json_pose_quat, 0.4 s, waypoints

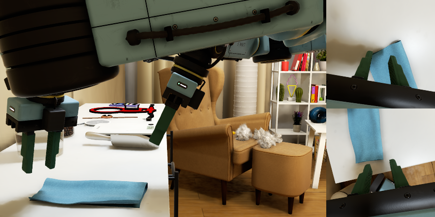R 356 219 924, 27 34 -90, 67 -74 -7, 37. L 484 394 880, 19 4 -98, 3 -100 -4, 33. Camera -109 669 1069, 70 -70 -14, -71 -71 0
{"right": {"position": [0.356, 0.219, 0.924], "rotation": [0.113, -0.912, -0.346, -0.191], "gripper": 0.037}, "left": {"position": [0.484, 0.394, 0.880], "rotation": [0.021, -0.995, -0.013, -0.095], "gripper": 0.033}}

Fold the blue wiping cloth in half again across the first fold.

{"right": {"position": [0.383, 0.124, 0.968], "rotation": [0.077, -0.917, -0.364, -0.142], "gripper": 0.043}, "left": {"position": [0.488, 0.387, 0.881], "rotation": [-0.008, -0.959, 0.280, -0.029], "gripper": 0.034}}
